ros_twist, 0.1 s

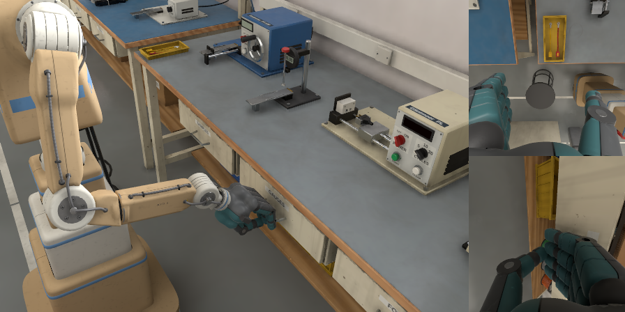R 457 -395 20, 71 -1 -71, 71 1 71, 0, tips 0 -12 180, 43 6 183, 14 6 183, -14 6 183, -43 6 183. L 473 700 461, 3 0 -100, 0 -100 0, 156, tips 0 97 180, 43 -93 183, 14 -93 183, -14 -93 183, -43 -93 183. Camera -115 -1193 942, 42 70 -58, 86 -52 0

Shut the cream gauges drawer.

right_twist: {linear: {x: -0.049, y: 0.003, z: 0.010}, angular: {x: 0.02, y: 0.03, z: -0.01}}
right_gripper: {position: 0.000}
right_thumb: {thumb_x: 0.000, thumb_y: 0.000, thumb_z: 0.000}
right_index: {index_x: 0.000, index_y: 0.000, index_z: 0.000}
right_middle: {middle_x: 0.000, middle_y: 0.000, middle_z: 0.000}
right_ring: {ring_x: 0.000, ring_y: 0.000, ring_z: 0.000}
right_little: {little_x: 0.000, little_y: 0.000, little_z: 0.000}
left_twist: {linear: {x: 0.000, y: 0.000, z: 0.000}, angular: {x: 0.00, y: 0.00, z: 0.00}}
left_gripper: {position: 0.156}
left_thumb: {thumb_x: 0.000, thumb_y: 0.000, thumb_z: 0.000}
left_index: {index_x: 0.000, index_y: 0.000, index_z: 0.000}
left_middle: {middle_x: 0.000, middle_y: 0.000, middle_z: 0.000}
left_ring: {ring_x: 0.000, ring_y: 0.000, ring_z: 0.000}
left_little: {little_x: 0.000, little_y: 0.000, little_z: 0.000}
